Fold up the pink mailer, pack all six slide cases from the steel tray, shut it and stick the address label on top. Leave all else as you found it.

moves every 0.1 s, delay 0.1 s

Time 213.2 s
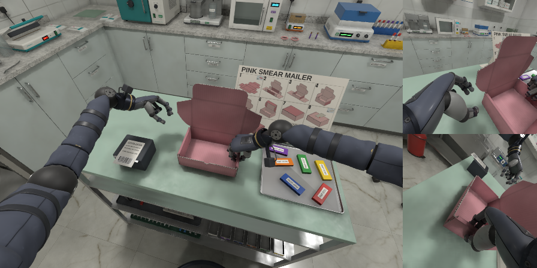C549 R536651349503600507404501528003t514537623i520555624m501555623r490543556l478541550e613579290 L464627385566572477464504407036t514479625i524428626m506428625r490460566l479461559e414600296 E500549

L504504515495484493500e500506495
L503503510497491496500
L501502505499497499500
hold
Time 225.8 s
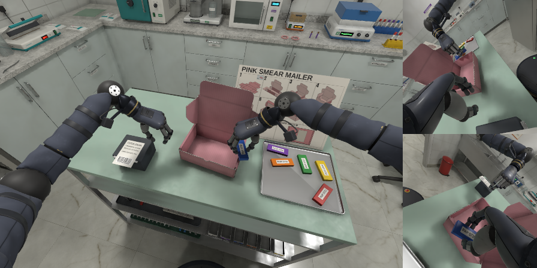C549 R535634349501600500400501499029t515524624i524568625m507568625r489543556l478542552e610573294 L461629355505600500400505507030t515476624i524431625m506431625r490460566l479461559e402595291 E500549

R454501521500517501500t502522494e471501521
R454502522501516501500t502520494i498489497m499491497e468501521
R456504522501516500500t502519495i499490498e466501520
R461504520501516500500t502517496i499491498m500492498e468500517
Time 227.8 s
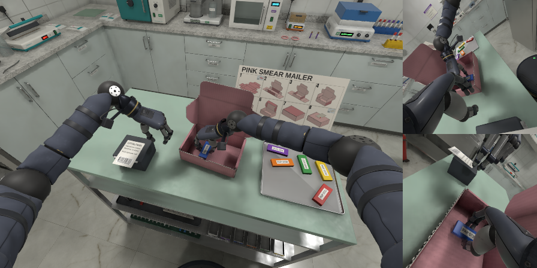C549 R504655363500600500408500539029t515524624i524568625m506568625r489543556l478542551e585583306 L461629355505600500400505507030t515476624i524431625m506431625r490460566l479461559e402595291 E500549

Rm500492497
hold
Rt501516496i499491498
R500500499t500508498i499496499m500496499
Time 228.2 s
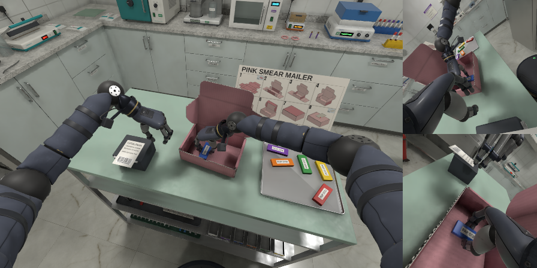C549 R504656363500600500408500539029t516524624i524568626m507568625r489543556l478542551e584584306 L461629355505600500400505507030t515476624i524431625m506431625r490460566l479461559e402595291 E500549

Rt500501500i500501500m500500501
R499500500t500499500i500502500m500502500
Rt500498500i500503500m500503500
Rt500497500i500503500m500504500
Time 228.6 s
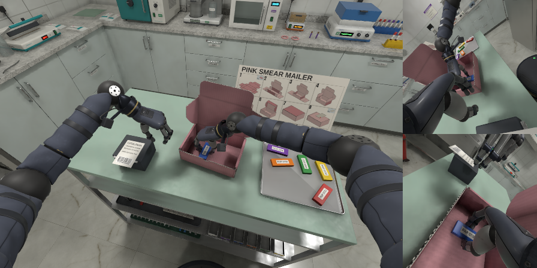C549 R504656363500600500408500539033t516522625i524570626m507570626r489543556l478542551e584584306 L461629355505600500400505507030t515476624i524431625m506431625r490460566l479461559e402595291 E500549

Rt500493500i500508500m500507500r500499502l500499501
Rt500493500i500508500m500508500r500500504l501497503
Rr500499504l501498505
hold
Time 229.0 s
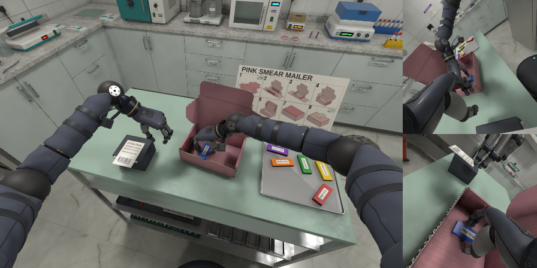C549 R504656363500600500408500539046t515517625i524577626m507577626r490542558l478540552e584584306 L461629355505600500400505507030t515476624i524431625m506431625r490460566l479461559e402595291 E500549

Rr501497504
R500497500r501498504l500501503
R500493500r500499504
R501481500l500500502
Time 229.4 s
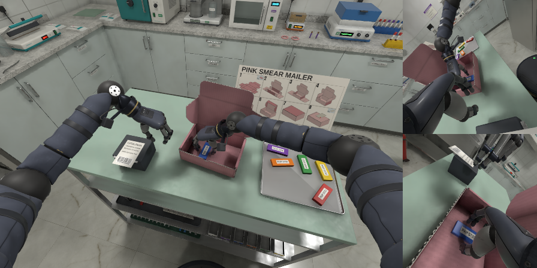C549 R504655363500600500408500539051t515514624i524579626m507580626r490540564l478540557e584583306 L461629355505600499400505507030t515476624i524431625m506431625r490460566l479461559e402595291 E500549

R501465498
R507457496r500500501l501500501
R518460492500502500500l501500501
R529471487499504500500e533480489
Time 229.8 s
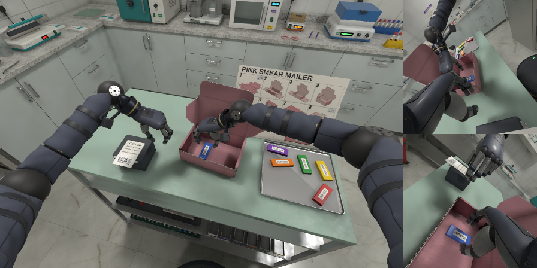C549 R506641362500600501408500539051t515514624i524580626m507580626r490540566l479540559e589577307 L461629355505600499400505507030t515476624i524431625m506431625r490460566l479461559e402595291 E500549

R538483482499505500500l500499501e538484482
R543494479499505500500
R544499478500505500500
R544500479500506500500
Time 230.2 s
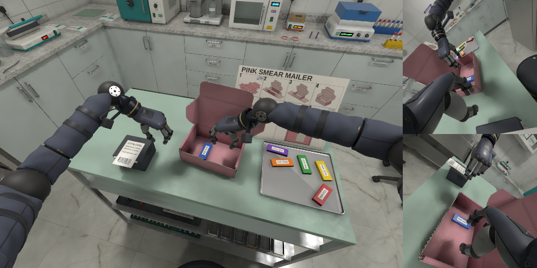C549 R521634355500600500411500545051t515514624i524580626m507580626r490540566l479539560e605571299 L461629355505600499400505507030t515476624i524431625m506431625r490460566l479461559e402595291 E500549

R545499480499506500500
R545500480499505500500
R544501479499505500500e529489466
R544502479500506500500
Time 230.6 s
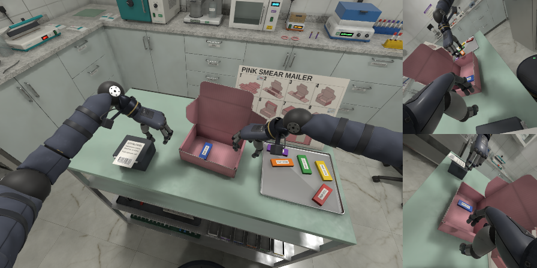C549 R540634346500600500415500553051t515514624i524580626m507580626r490540566l479539560e621569285 L461629355505600499400505507030t515476624i524431625m506431625r490460566l479461559e402595291 E500549

R544503479500506499500
R545504478499505499500
R547503478499505500500
R546503478500506500500
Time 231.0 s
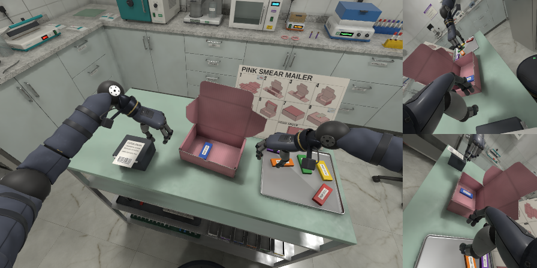C549 R562635336500600500420500560051t515514624i524580626m507580626r490540566l479539560e631564268 L461629355505600499400505507030t515476624i524431625m506431625r490460566l479461559e402595291 E500549

R544502479500506500500
R543505479499505500500
R544511479499505500500
R545515479500506500500
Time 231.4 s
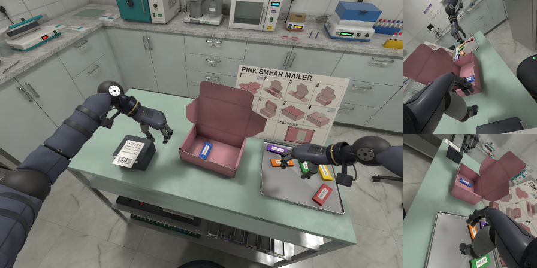C549 R582637327500600500426500567051t515514624i524580626m507580626r490540566l479539560e638559251 L461629355505600500400505507030t515476624i524431625m506431625r490460566l479461559e402595291 E500549

R545515479500506500500
R545515480500505500500
R544515480500505500500
R534511484500504499500
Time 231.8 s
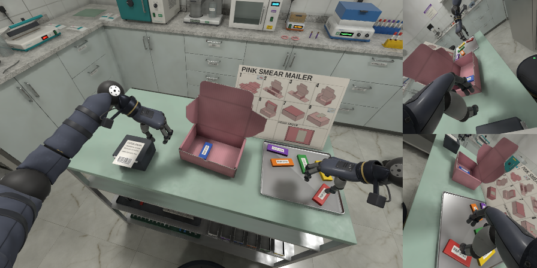C549 R602644318500600500432500573051t515514624i524580626m507580626r490540566l479539560e639554239 L461629355505600500400505507030t515476624i524431625m506431625r490460566l479461559e402595291 E500549

R516505492
hold
hold
hold
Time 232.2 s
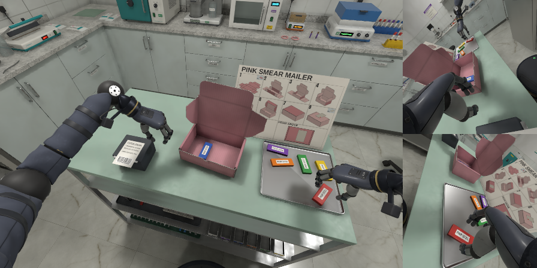C549 R608646315501600500434500575051t515514624i524580626m507580626r490540566l479539560e639552235 L461629355505600500400505507030t515476624i524431625m506431625r490460566l479461559e402595291 E500549

R500500500
R500502500t500501500i500499500m499499500
R501512501
R502523503
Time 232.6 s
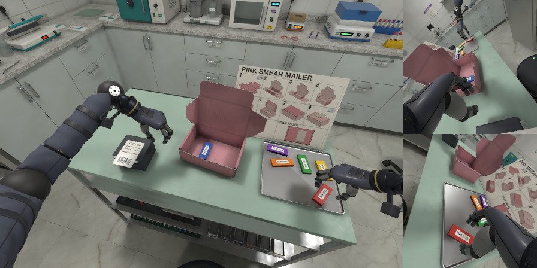C549 R608646315501600500434500575050t515514624i524579626m507580626r490540566l479539560e639552235 L461629355505600500400505507030t515476624i524431625m506431625r490460566l479461559e402595291 E500549

R501523503
R500517502
R500509500
R500503500500500500500
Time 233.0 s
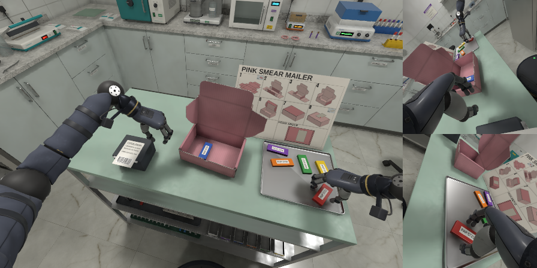C549 R609656315500600500434500575049t515515624i524579626m506579626r490540566l479539560e639556240 L461629355505600499400505507030t515476624i524431625m506431625r490460566l479461559e402595291 E500549

R500500500
hold
Rt500504500i500495500m500495500
Rt500511500i500489500m500488500
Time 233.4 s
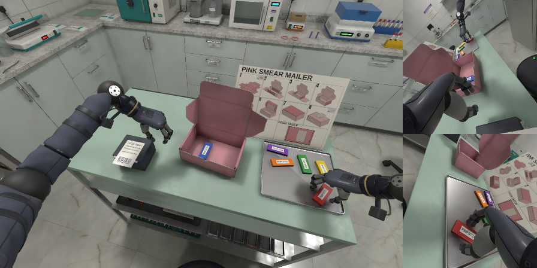C549 R609656316500600500434500575049t515515624i524578626m506579626r490540566l479539560e639556241 L461629355505600500400505507030t515476624i524431625m506431625r490460566l479461559e402595291 E500549

R500499501t500511498i500494499m500494498r500500499l500500499
Rt500501500i500497500m500497500r500501500
Rt500502499i500496499m500497499
Rt501518496i499488498m500488497r500500498l501501499
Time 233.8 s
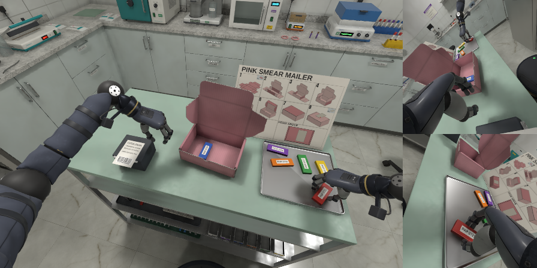C549 R609656316500600500434500575033t515523624i524571625m506571625r490540566l478539559e639556241 L461629355505600500400505507030t515476624i524431625m506431625r490460566l479461559e402595291 E500549

Rt503535487i498481494m500482493r500500497l501501497
Rt504541483i497480493m499481492r500500497
Rt504538485i497481494m499482493r500500497l501500498
Rt504535486i498482494r500500497l500500498
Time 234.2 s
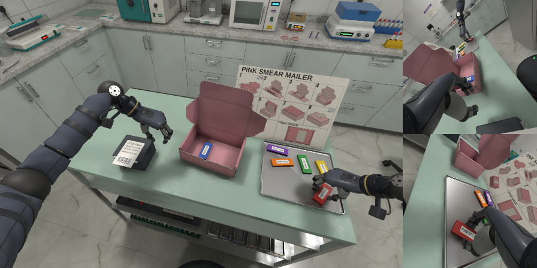C549 R609656316500600500434500575028t515525624i523568625m506568625r490540563l479540556e639557241 L461629355505600500400505507030t515476624i524431625m506431625r490460566l479461559e402595291 E500549

R500499500t503531489i499484495m500485494r500500497l500500498
R500493500t502524493i499487497m500488496r500500497l500500498
R498484500500499500500t502519495i499490498m500491497r500501497l500501498
R490473503500498500500t501514497i499492499m500493498l500501498
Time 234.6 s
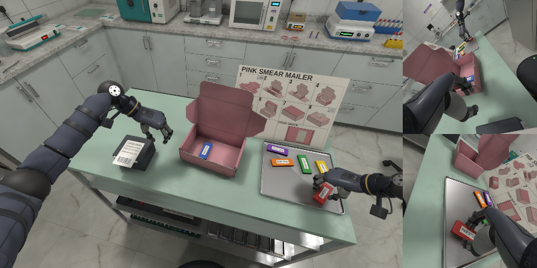C549 R609654316500600500433500575029t515525624i524568625m506568625r490540559l479540554e639556240 L461629355505600499400505507030t515476624i524431625m506431625r490460566l479461559e402595291 E500549

R480466509500497500500t501511498i499494499m500495499r500501498l500501498
R467471515500495500500t501508498i499496499m500496499
R457479521500494500500t501507499i499497499r499501499l500501499
R453484523500494500500m500496499
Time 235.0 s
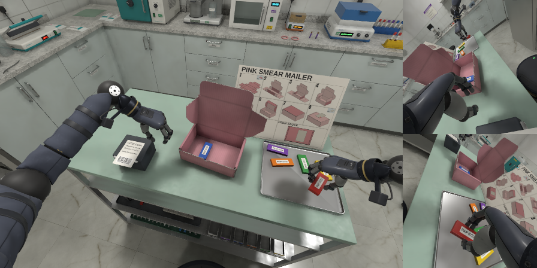C549 R598641321500600500429500571030t515523624i524568626m506568625r490541557l478541552e639554240 L461629355505600500400505507030t515476624i524431625m506431625r490460566l479461559e402595291 E500549

R453486523500493500500t501512497i499494498m500495498r500501499e496509532
R452489522500493500500t502517496i499492498m500493497
R452491522500493500500
R452494521500493501500t502520495i499490498m499491497
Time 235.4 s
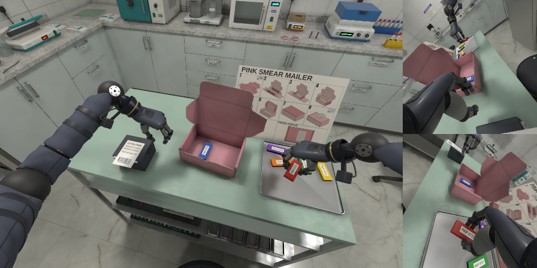C549 R577636331501600500422500563029t516524624i523568625m506568625r490542556l478542551e637559253 L461629355505600500400505507030t515476624i524431625m506431625r490460566l479461559e402595291 E500549

R452495522500493501500t502521494i499490497
R451495522500494500500r499501500
R449495522500494500500t501519495m500491497e477508544
R449498522500493500500e474508543
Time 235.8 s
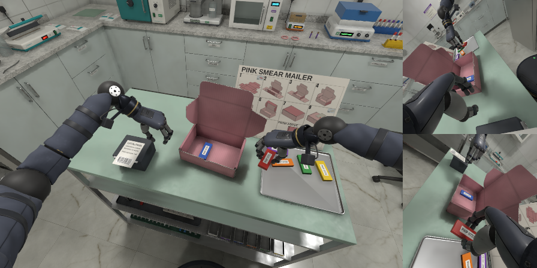C549 R556634340500600500416500555029t516524624i523568625m506568625r490543556l478542551e630565270 L461629355505600500400505507030t515476624i524431625m506431625r490460566l479461559e402595291 E500549

R450500522501493500500t501520495e470508542
R451503523501493500500e467510539
R451504524501493500500e463509538
R451504523500493500500e460508536
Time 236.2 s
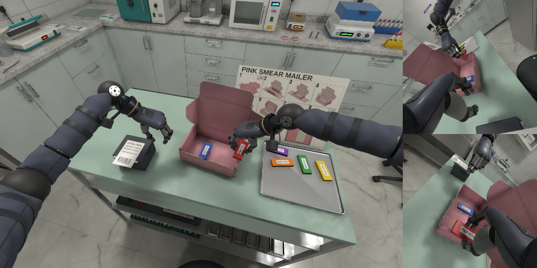C549 R534635350500600500411500545029t515524624i523568625m506568625r489543556l478542551e617568289 L461629355505600500400505507030t515476624i524431625m506431625r490460566l479461559e402595291 E500549

R455503521500494500500t501519495i499491498e462506530
R472502513501496501500
Rt501518495m500492497
R501500499
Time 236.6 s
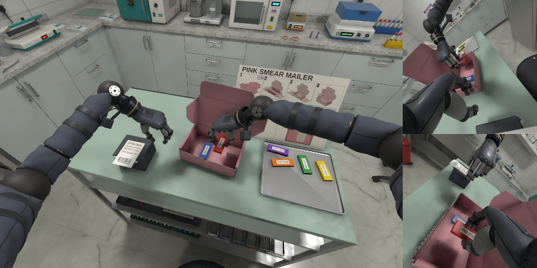C549 R519636357500600500408500538029t515524624i523568625m506568625r489543556l478542551e603571301 L461629355505600499400505507030t515476624i524431625m506431625r490460566l479461559e403595291 E500549

Rt501517496
hold
hold
R500513500i499492498
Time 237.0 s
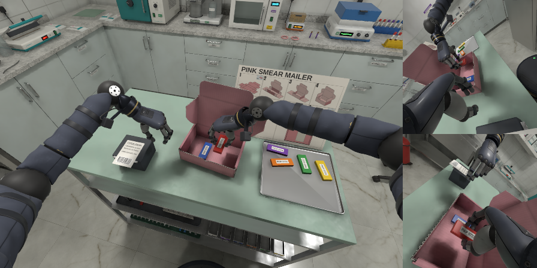C549 R518636357500600500408499539029t515524624i524568625m506568625r489543556l478542551e602571302 L461629355505600500400505507030t515476624i524431625m506431625r490460566l479461559e402595291 E500549

R501526499
R501533498
R500532499
R499527499
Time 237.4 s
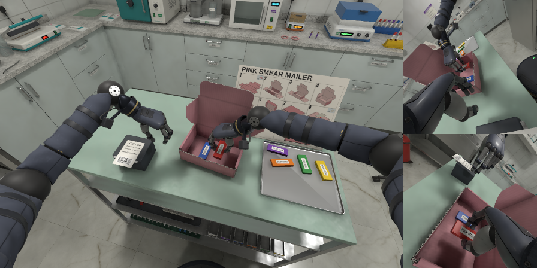C549 R519647357500600500408500539029t515524624i523568625m506568625r489543556l478542551e600576301 L461629355505600500400505507030t515476624i524431625m506431625r490460566l479461559e402595291 E500549

R499519500
R499514500
R500510499
R500505499
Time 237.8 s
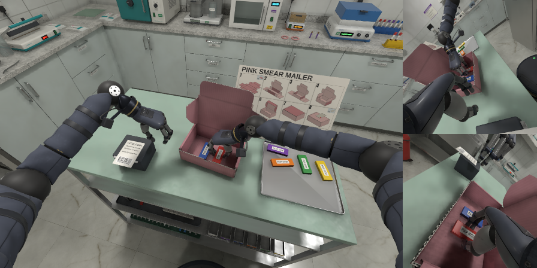C549 R518655357500600500408500539029t515524624i523568625m506568625r489543556l478542551e598581300 L461629355505600500400505507030t515476624i524431625m506431625r490460566l479461559e402595291 E500549

hold
hold
R500500500
Rt501513497i500494499m500494499
Rt500504499i500498499m500498499
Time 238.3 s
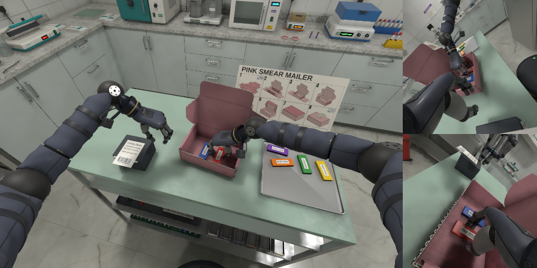C549 R518656357500600500408500539029t515524624i523568625m506568625r489543556l478542551e598582300 L461629355505600499400505507030t515476624i524431625m506431625r490460566l479461559e402595291 E500549

R501500500t500499500i500501500m500501500
Rt500498500i499502500m500502500
Rt500497500i500503500m500503500
Rt500496500i500504500m500504500
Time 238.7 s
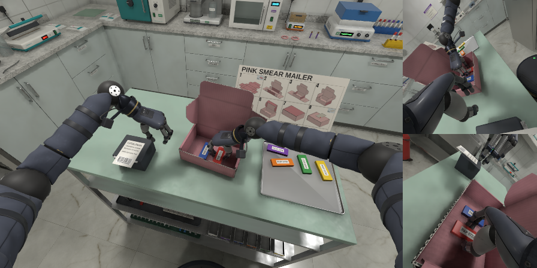C549 R518656357500600500408500539034t515522624i523570625m506570625r489543556l478542551e598582300 L461629355505600499400505507030t515476624i524431625m506431625r490460566l479461559e402595291 E500549

Rt500493500i500509500m500509500r500498503l501498502
Rr500499503l500499503
Rr500498506l501498506
hold
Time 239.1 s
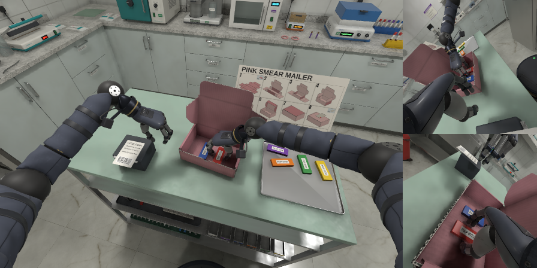C549 R518656357500600500408500539049t515515624i523579625m506579625r490542559l478540554e598582300 L461629355505600500400505507030t515476624i524431625m506431625r490460566l479461559e402595291 E500549

R500499500r500500504l500500503
R500495501r500500502l500500502
R500488501r500500502
R499472501e505482504
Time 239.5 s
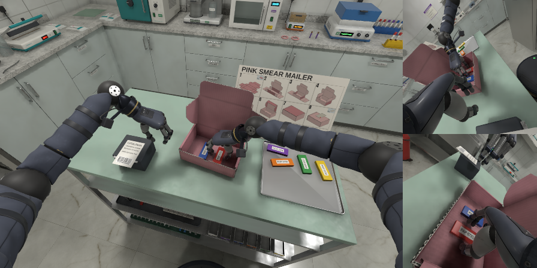C549 R519655357500600500408500539050t515514624i523579625m506579625r490541564l478539558e598582300 L461629355505600499400505507030t515476624i524431625m506431625r490460566l479461559e402595291 E500549

R500457499r500500502l501500501
R511456493500498499500
R525465487499497499500
R538479483499496500500
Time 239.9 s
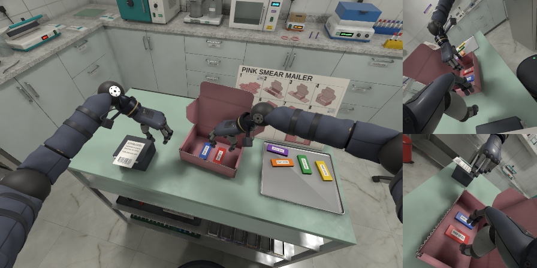C549 R520641356500600501407500538050t515514624i523579625m506579625r490541566l479539559e603573300 L461629355505600499400505507030t515476624i524431625m506431625r490460566l479461559e402595291 E500549

R546493479500495501500
R549499477500494500500
R548499477499494500500e530492468
R548498482499495500500
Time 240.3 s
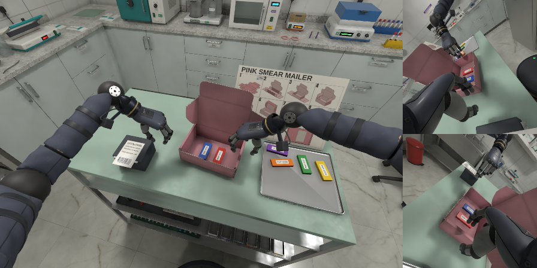C549 R541635347500600501405500530050t515514624i523579625m506579625r490541566l479539560e617570288 L461629355505600499400505507030t515476624i524431625m506431625r490460566l479461559e402595291 E500549

R549499487499495500500
R548501492499495500500
R548502497500495500500
R549503502500495500500
